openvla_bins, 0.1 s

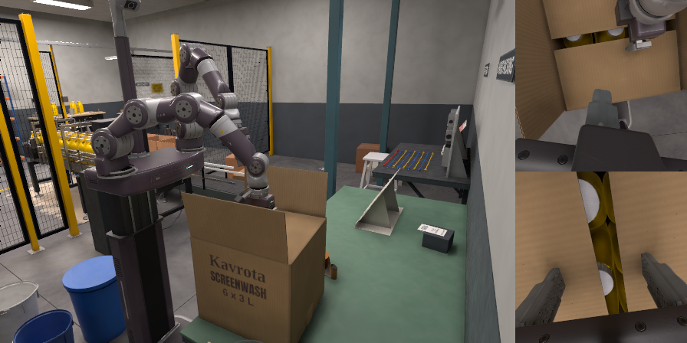R 6 193 1007, 3 96 28, -87 -12 48, 94. L -59 -31 1094, 23 97 5, -76 21 -62, 0. Base. Camera 806, -3 -96 -29

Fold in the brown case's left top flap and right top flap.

128 128 128 128 128 128 255 134 124 133 128 123 127 0 128 128 128
